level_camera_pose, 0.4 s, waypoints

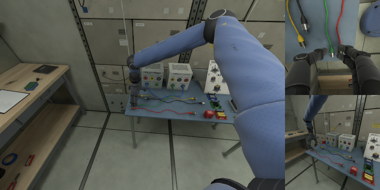R -58 692 642, -2 100 2, -22 1 -98, 28, tips 0 -26 177, 15 25 178, -15 24 178. Base. Camera 758, 0 70 72, 100 0 0
R485673410498600502478501402028t500500500i500500500m500500500 B500500500

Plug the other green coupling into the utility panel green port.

R484676410498600501493501400028
